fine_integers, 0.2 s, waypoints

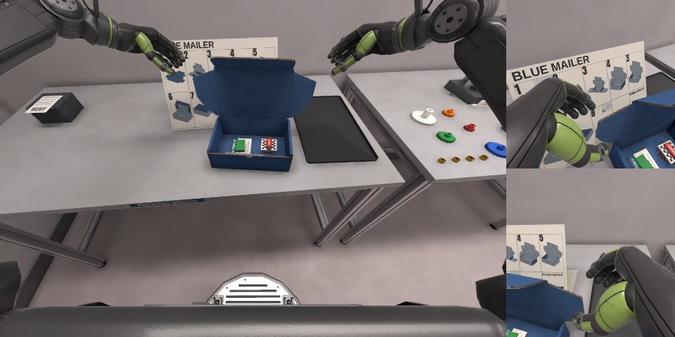R 614 -216 1101, 15 65 -75, 99 -12 10, 53, tips 15 13 125, 21 80 125, 4 80 125, -12 81 121, -28 83 109. L 646 217 1083, -7 -66 -74, -99 15 -4, 52, tips 15 -14 125, 21 -80 125, 4 -80 125, -12 -81 122, -27 -82 109. Base. Head 0 52. Camera 99 -1 1312, 61 0 -79, 0 -100 0
61418,-21647,110104,-19238,-17674,-8239,5259,1479,1269,12475,2094,8036,12516,366,8020,12511,-1248,8098,12150,-2759,8275,10928,64603,21683,108271,16353,-19296,6648,5156,1521,-1350,12454,2118,-7993,12542,424,-8021,12539,-1227,-8120,12188,-2738,-8242,10946,0,0,0,-13,9080

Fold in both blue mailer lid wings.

62428,-21490,109028,-18362,-17283,-7825,5313,1487,1280,12476,2111,8059,12533,461,8065,12518,-1225,8095,12123,-2762,8289,10927,65301,20512,108094,16735,-18458,7081,5195,1532,-1273,12450,2196,-8026,12538,421,-8017,12536,-1230,-8102,12185,-2734,-8239,10949,68,-6,-1,75,9058
